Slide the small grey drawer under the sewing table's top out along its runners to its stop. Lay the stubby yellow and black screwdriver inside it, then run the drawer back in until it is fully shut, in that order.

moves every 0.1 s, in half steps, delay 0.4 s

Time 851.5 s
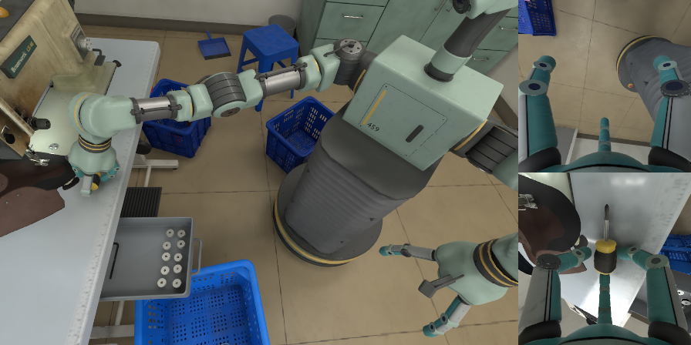C558 R410652333459590487584532455043t500470646i525515646m474515646e494611376 L593622268500600500427500568142t500582647i571459647m429459647e661573253

Rt500499500i501501500m501499500
Rt500504499i496498499m504497499
Rt500508497i491495497m509495496
Rt500511496i488493495m512493495
hold
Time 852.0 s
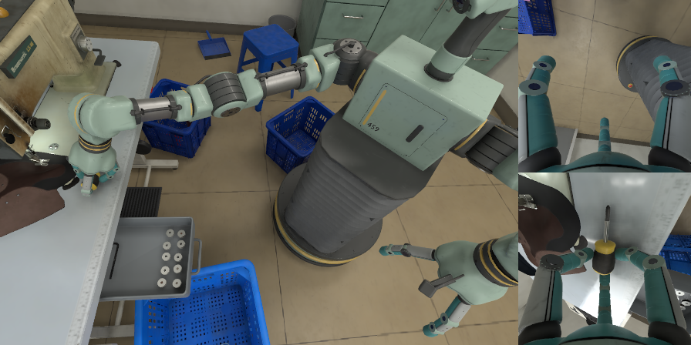C558 R409652333459590487583532455037t500473647i522513646m476514647e494611375 L594622268500600500427500568142t500582647i571459647m429459647e661573253

hold
R505498503
R505494503i489492496
R505490503
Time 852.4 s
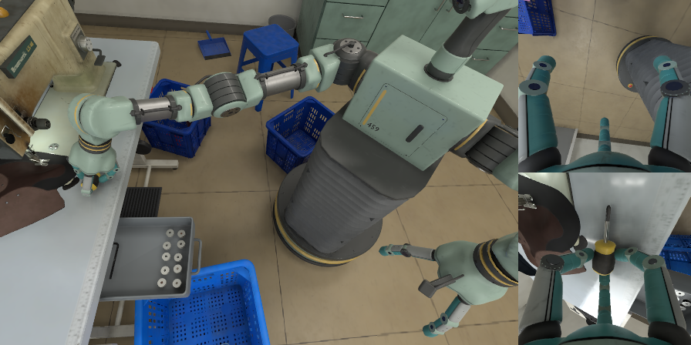C558 R409652333459590487583532455034t500474646i521513646m477513646e494611375 L593622268500600500427500568142t500582647i571459647m429459647e661573253

R505486503
R507480504
R507478504
R508478502
R510482502
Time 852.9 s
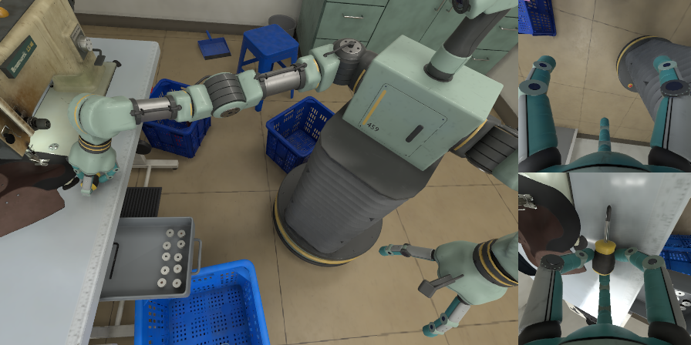C558 R409652333459590487584532455034t500474646i521513646m478513646e494611375 L593622268500600500427500568142t500582647i571459647m429459647e661573253

R510486502
R510490502
hold
hold
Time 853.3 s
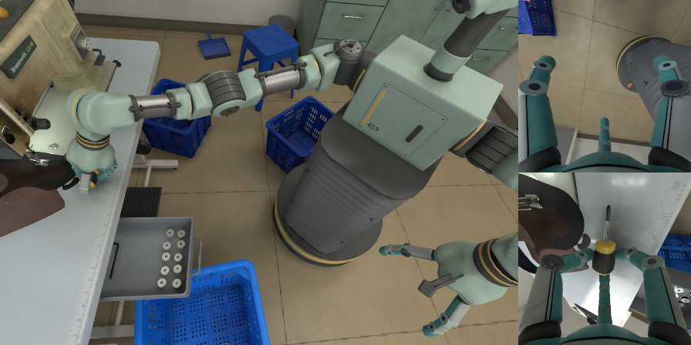C558 R409649333459590487584532455034t500474646i521513646m478513646e494610376 L593622268500600500427500568142t500582647i571459647m429459647e661573253

hold
R506496501i489491495m512495496
R508496500
R509494496
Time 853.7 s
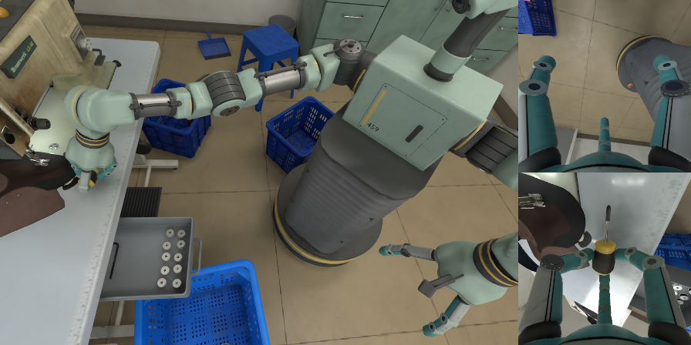C558 R410648333459590487584532455034t500474646i521513646m478513646e494610376 L593622268500600500427500568142t500582647i571459647m429459647e661573253

R513494491500498500500
R516492486
R519492482500496500500
R519492480500496500500i488492494m510494496
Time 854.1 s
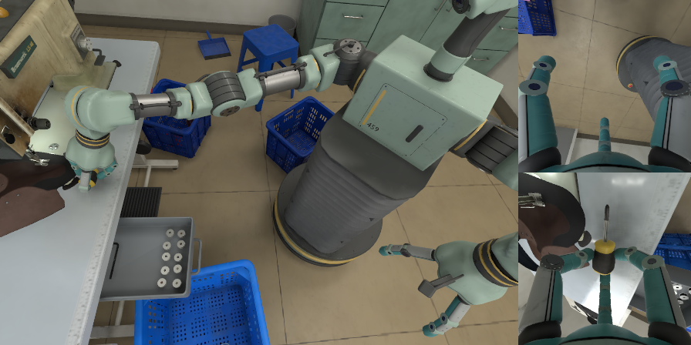C558 R410648333459590487584532455034t500474646i522512646m478513646e494610376 L593622268500600500427500568142t500582647i571459647m429459647e661573253

R520492478500496500500
R523490473500494500500
R526490470
R529490466500494500500
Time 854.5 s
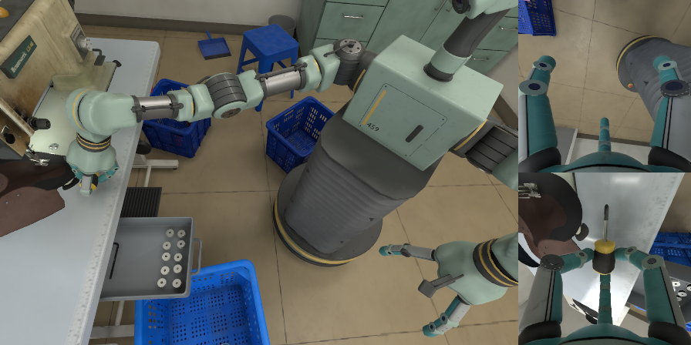C558 R412647330459590487584532456034t500474646i522512647m479514646e494611374 L593622268500600500427500568142t500582647i571459647m429459647e661573253

R530490464500494500500
R533490461500494500500
R536492457500494500500
R540494457500494500500
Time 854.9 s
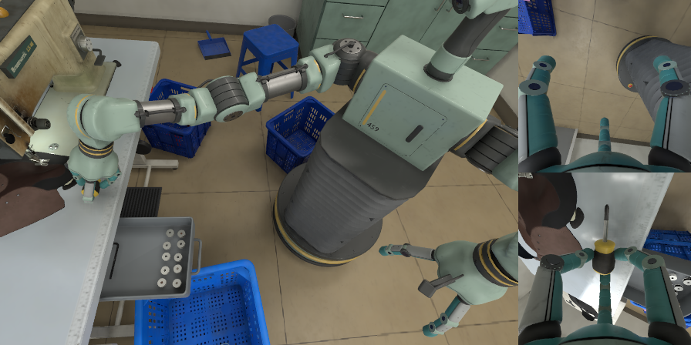C558 R416646324460590485586532459034t500474646i522512646m478513646e496611372 L593622268500600500427500568142t500582647i571459647m429459647e661573253

R542498457500494500500
R545500454500494500500m509493496
R545502454500494500500
R546502450
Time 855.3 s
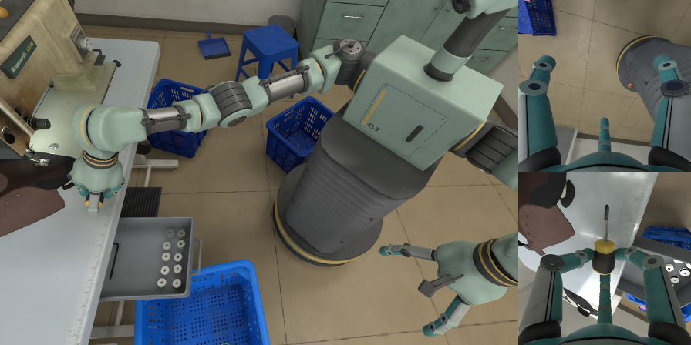C558 R421645317460590484587532462034t500474646i522512646m478513646e498612368 L593622268500600500427500568142t500582647i571459647m429459647e661573253

R546502450500496500500
R548504450500496500500
R547504454500496500500
R544504458500496500500
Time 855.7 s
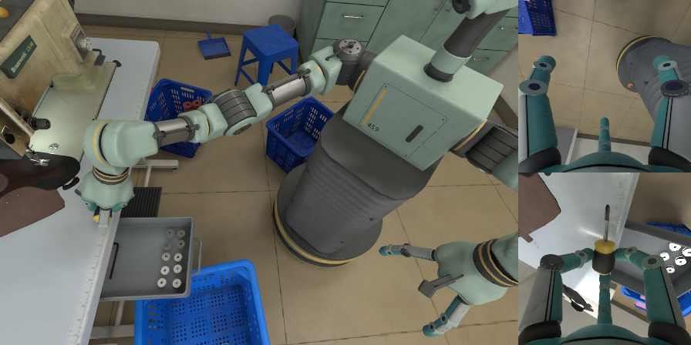C558 R428645308461590483588532466034t500474646i521512646m478513646e500614364 L593622268500600500427500568142t500582647i571459647m429459647e661573253

R538506462
R535516468
R530530472
R526542480
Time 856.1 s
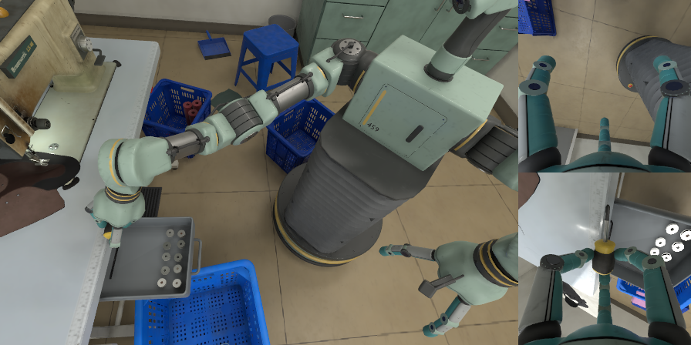C558 R436647298461590482589532468034t500474646i521512646m478513646e504616359 L594622268500600500427500568142t500582647i571459647m429459647e661573253

R520548487
R512550493
R505546497498498501500
R503544503
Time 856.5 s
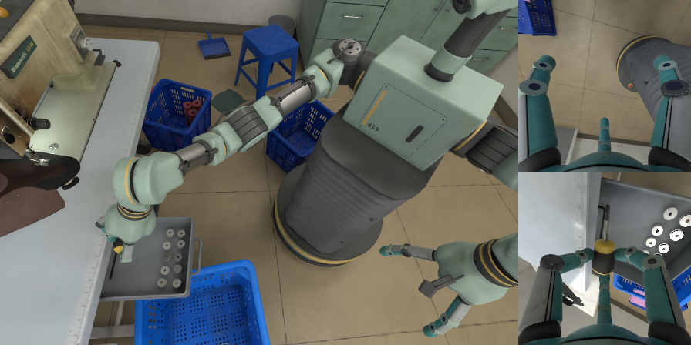C558 R441651292461590482589532468034t500474646i521512646m478513646e507618355 L594622268500600500427500568142t500582647i571459647m429459647e661573253

R503540503
R503536503500500500500
R503530503
R503526503
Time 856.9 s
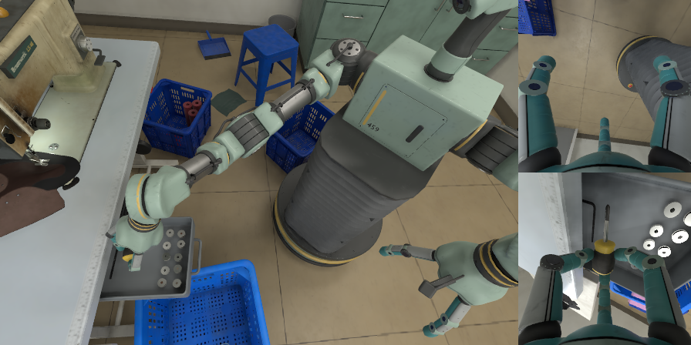C558 R443660290461590481589532469034t500474646i521512646m478513646e509624355 L594622267500600500427500568142t500582647i571459647m429459647e661573253

R503524503
R503518503
R503516503
R503510503
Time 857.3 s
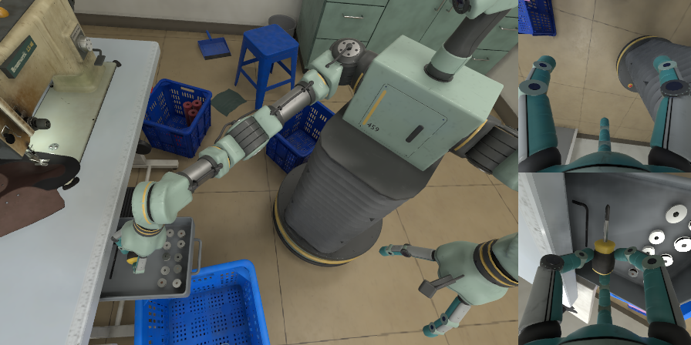C558 R443667290461590481589532469034t500474646i521512646m478513646e509628356 L594622268500600500427500568142t500582647i571459647m429459647e661573253

R503506505
hold
hold
hold
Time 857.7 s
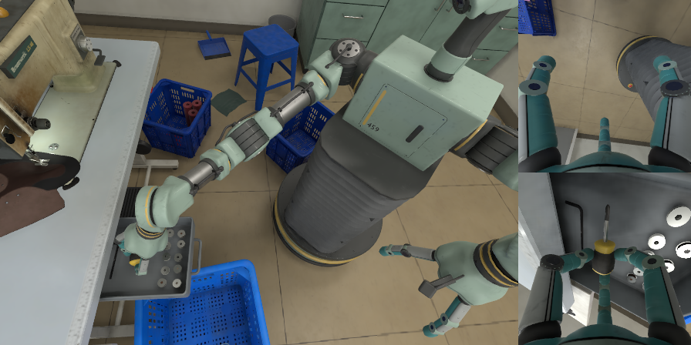C558 R443671290461590481589532469034t500474646i521512646m478513646e509630356 L594622268500600500427500568142t500582647i571459647m429459647e661573253

hold
hold
hold
R501496504
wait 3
R503498505
R503502505i488491494m510495496
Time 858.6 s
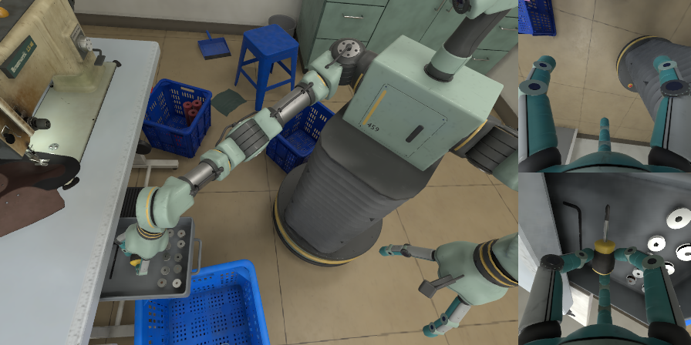C558 R443672290461590481589532469034t500474646i521512646m478513646e509630356 L594622268500600500427500568142t500582647i571459647m429459647e661573253

R503506505
R501510504
R501514504
R501516504
R501514504
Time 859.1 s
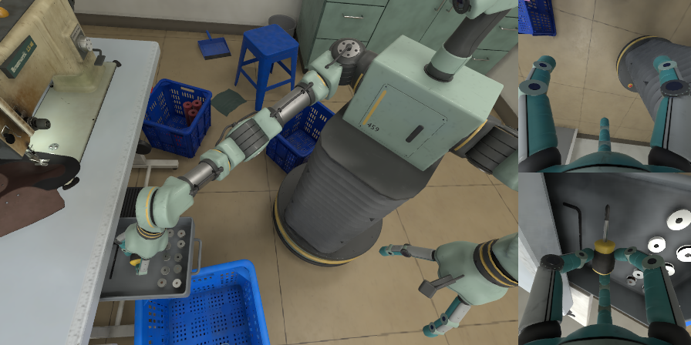C558 R443672290461590481589532469034t500474646i521512646m478513646e509630356 L594622268500600500427500568142t500582647i571459647m429459647e661573253

R501512504
R501508504
R503504503
R503500503
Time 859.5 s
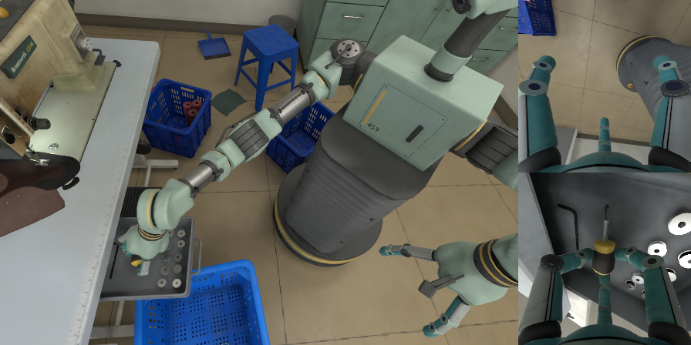C558 R443676290461590481589532469034t500474646i521512646m478513646e510631356 L594622268500600500427500568142t500582647i571459647m429459647e661573253

hold
hold
hold
Rt500505498i494496497m505497498
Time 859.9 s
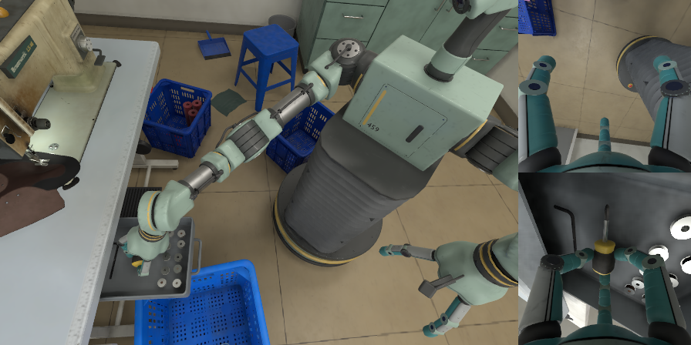C558 R442677290461590481589532469034t500474646i521512646m478513646e510632356 L594622268500600500427500568142t500582647i571459647m429459647e661573253

Rt500501500i499500500m501500500
Rt500498500i501501500m499501500
Rt500497500i502501500m498501500
Rt500496500i503501500m497502500
Rt500495500i505503500m495502500
Rt500497500
Rt500498500m497501500
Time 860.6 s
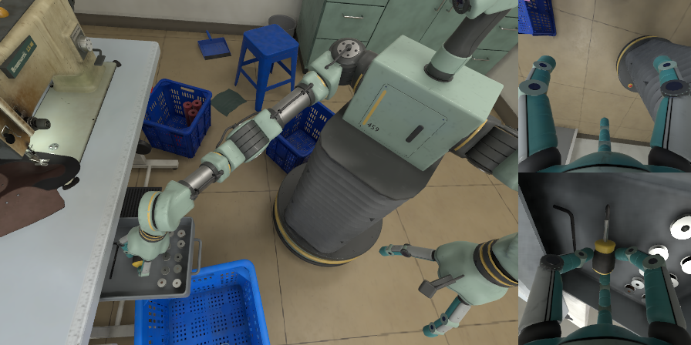C558 R442678290461590481589532469037t500473647i523513647m477514647e510632356 L594622268500600500427500568142t500582647i571459647m429459647e661573253

Ri503502500
hold
hold
R503496503
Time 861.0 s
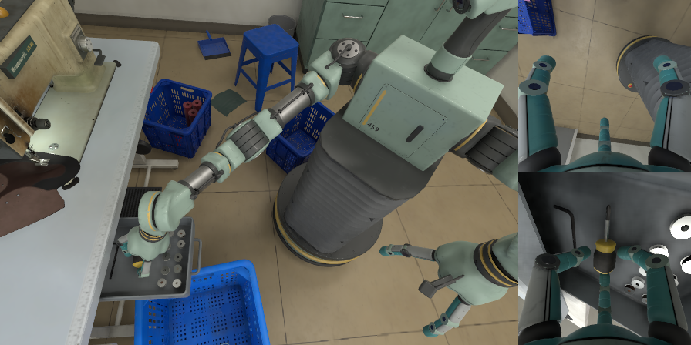C558 R442677290461590481589532469046t500468647i527515646m473516647e510632356 L594622268500600500427500568142t500582647i571459647m429459647e661573253

Ri503502501
R503494503
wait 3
R505490505
R507484506
R510474509i499500500
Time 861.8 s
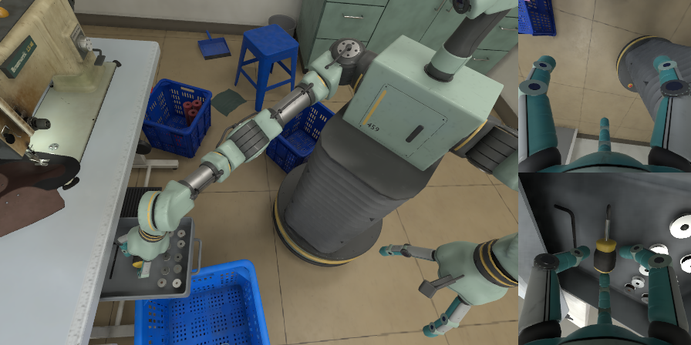C558 R442677290461590481589532469050t500467647i529517647m472516647e510632356 L594622268500600500427500568142t500582647i571459647m429459647e661573253

R512466509
R514460510
R516456510i499499500
R516456510
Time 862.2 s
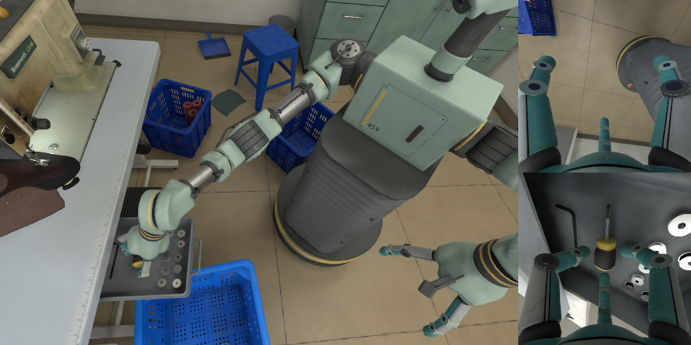C558 R443676291461590481589532469050t500467647i530517647m472516647e510632357 L594622268500600500427500568142t500582647i571459647m429459647e661573253

R515460508
R509470506
R505478503
hold
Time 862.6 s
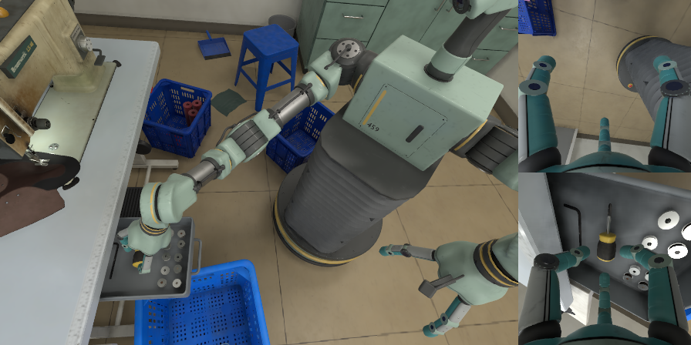C558 R445669292461590481589532469050t500467647i529517647m472516647e509634358 L594622268500600500427500568142t500582647i571459647m429459647e661573253

R503492503
hold
hold
hold
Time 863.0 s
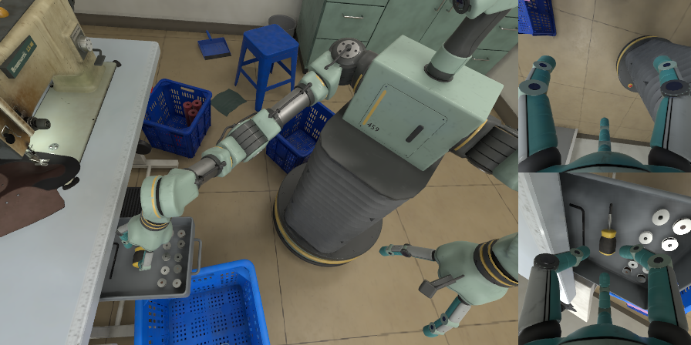C558 R446664292461590481589532469049t500467647i529517647m472516647e509633358 L594622268500600500427500568142t500582647i571459647m429459647e661573253

R503496503t500505500i495497500m504498500
R505494503
R508490502t500505500i495497500m504498500
R512486501t500505500i495497500m504497500
R516482502500500502500t500505500i495497500m504497500
R520480503501500504500t500505500i495497500m504497500
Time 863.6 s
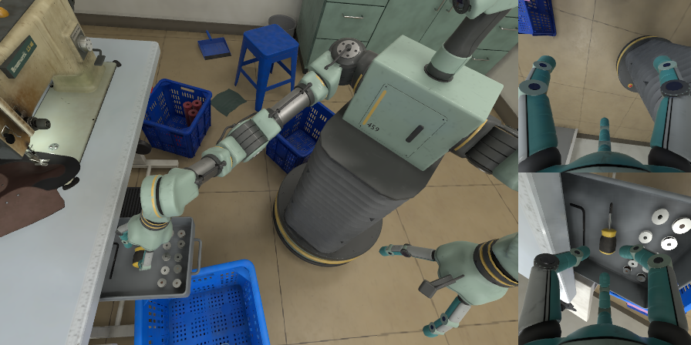C558 R446664292461590481589532469048t500468647i528516647m472516647e509633358 L594622268500600500427500568142t500582647i571459647m429459647e661573253

R524476502502498507500t500505500i495497500m504498500
R529472501504498509500t500505500i495497500m504498500e507510498
R534472503505498514500t500505500i495497500m504498500
R538472504504496516500t500505500i495497499m504498500
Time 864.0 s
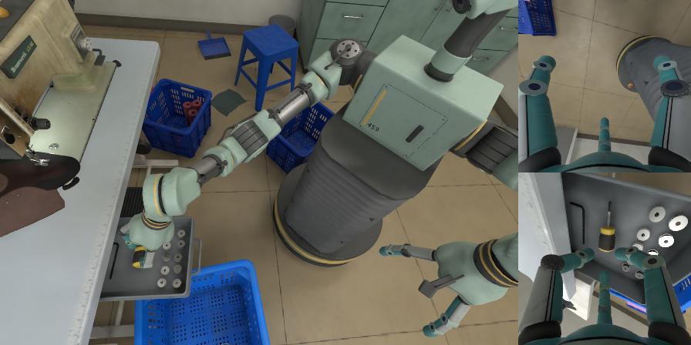C558 R448662292461590481589532469034t500475647i522512647m477513647e510634357 L594622268500600500427500568142t500582647i571459647m429459647e661573253

R543476503505496520500t500505500i495497499m504498500
R547480504507496522500t500505500i495497500m505498500
R551488503508494525500t500505500i496498500m505497500
R553494503510494527500t500505500i496498500m505497500
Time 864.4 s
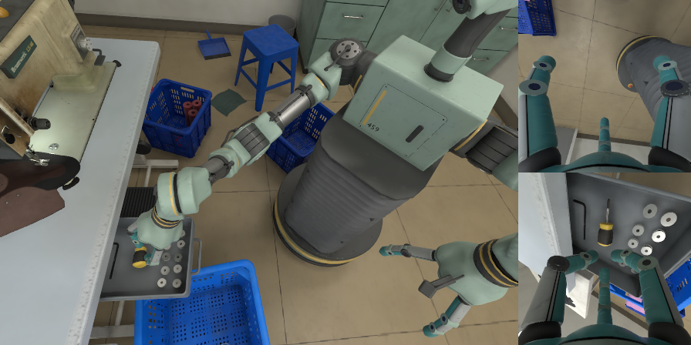C558 R452658292456588482588538470022t500481647i516509647m482510647e511637357 L594622268500600500427500568142t500582647i571459647m429459647e661573253

R557500502509494529500t500505500i495497500m505497500
R562500499511494532500t500505500m505497500
R566502500511494532500t500505500i495497500m505497500
R566502500510492534500t500504500m505497500
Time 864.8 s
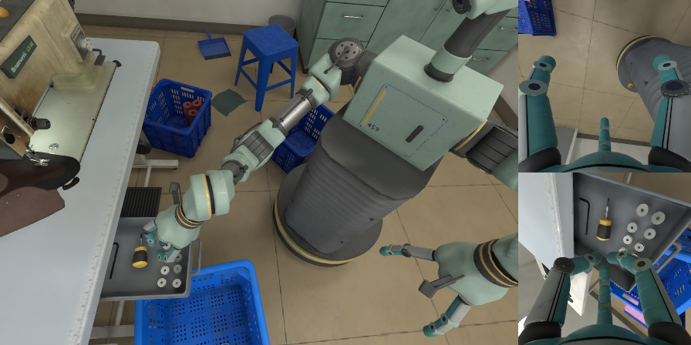C558 R460654293445582484582551475010t500487647i511506647m487508647e515644357 L594622268500600500427500568142t500582647i571459647m429459647e661573253

R564506502510492534500t500503499i495497498m504498498
R559508503510492534500t500506497i493495496m507496496
R555518504510494534500t500506497i493496496m506496496
R551528503510494534500m506496497
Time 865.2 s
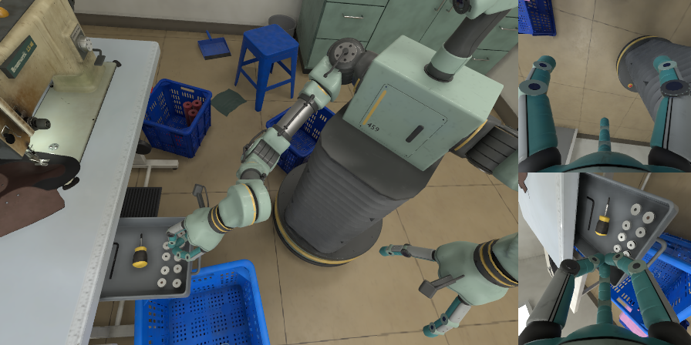C558 R470654293431571486572567481001t500492647i507504648m492505647e521653357 L594622267500600500427500568142t500582647i571459647m429459647e661573253

R546540506509494531500i493496496
R540546506509494529500
R528550505508494527500
R517550504508494527500
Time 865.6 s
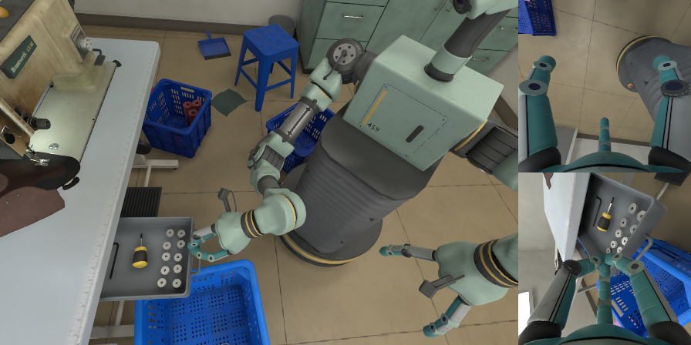C558 R481656293418555486557582489000t500493647i506504648m493504647e526661360 L594622267500600500427500568142t500582647i571459647m429459647e661573253

R507548504508494525500
R503544503507494522500
R501542502506496518500t500505497
R502538500504496516500
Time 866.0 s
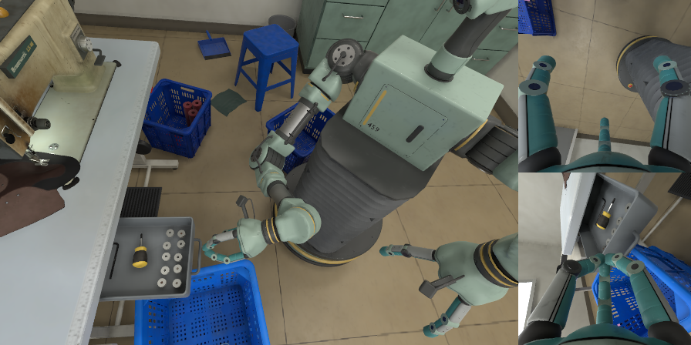C558 R488664293409540486541591496000t500493647i506504648m493504648e527666365 L594622267500600500427500568142t500582647i571459647m429459647e661573253

R501532502503498511500i494497496
R498526501502498509500
R496520501500498506500e491494502
R494514500t500504498
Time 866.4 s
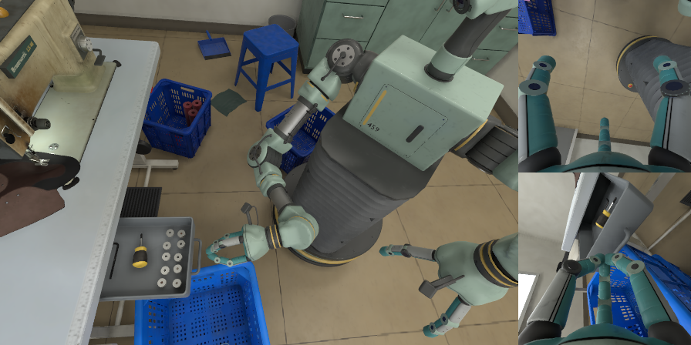C558 R489672293405527484527596501000t500493647i506504648m493504648e526668369 L594622267500600500427500568142t500582647i571459647m429459647e661573253

R495508503
R497504503
hold
Rm506497497
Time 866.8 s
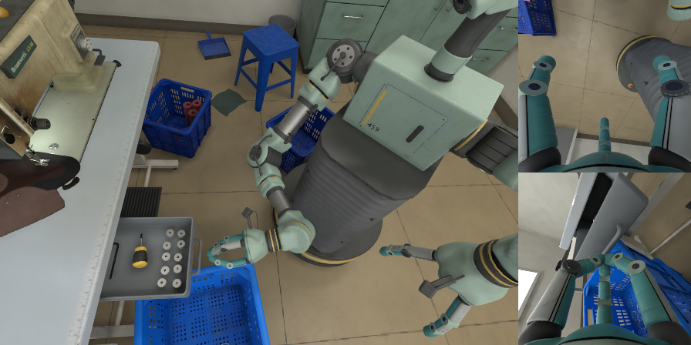C558 R489677293404521483521598503000t500493647i506504647m493504648e525669370 L594622267500600500427500568142t500582647i571459647m429459647e661573253

R500498502
hold
hold
Ri494497497
